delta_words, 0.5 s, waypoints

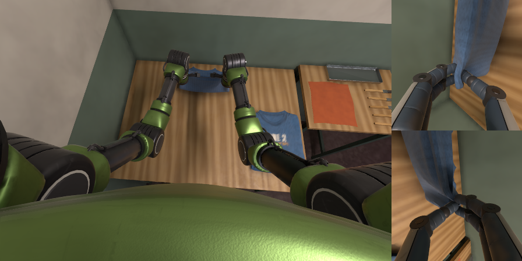R 159 772 595, 7 71 70, 7 -71 70, 0, tips 0 -6 144, 12 5 147, -12 3 146. L -57 777 613, 7 71 70, -7 71 -71, 2, tips 0 12 147, 12 -6 148, -12 -7 147. Base. Camera 980, 0 94 35, 100 0 0

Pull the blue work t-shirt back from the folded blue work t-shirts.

R left 13 down 135 near 156 tipnear 14 tipleft 2 open 1t500524485i500479489m500481489 L left 11 down 131 near 155 tipnear 14 tipleft 2 close 2t500469482i500524487m500522488 B500500500
